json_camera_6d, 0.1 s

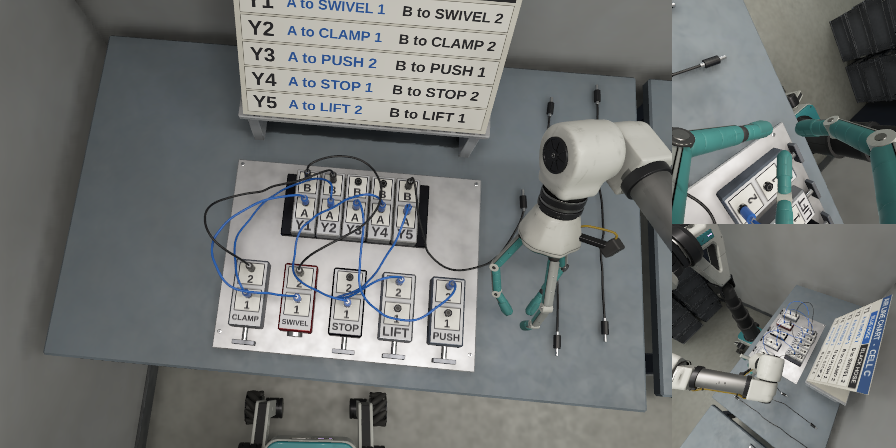R 290 140 922, -6 80 60, -85 28 -45, 26, tips 0 -19 200, 17 9 200, -16 10 200. Base. Camera 1083, -1 -24 -97
{"arm": {"position": [0.290, 0.140, 0.922], "rotation": [0.524, 0.540, -0.659, -0.850, 0.277, -0.449], "gripper": 0.026, "thumb": [0.000, -0.019, 0.200], "index": [0.017, 0.009, 0.200], "middle": [-0.016, 0.010, 0.200]}, "base": [0.000, 0.000, 0.000]}

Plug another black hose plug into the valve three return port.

{"arm": {"position": [0.339, 0.156, 0.953], "rotation": [0.464, 0.522, -0.716, -0.883, 0.205, -0.422], "gripper": 0.025, "thumb": [0.000, -0.019, 0.200], "index": [0.016, 0.010, 0.200], "middle": [-0.017, 0.010, 0.199]}, "base": [0.000, 0.000, 0.000]}
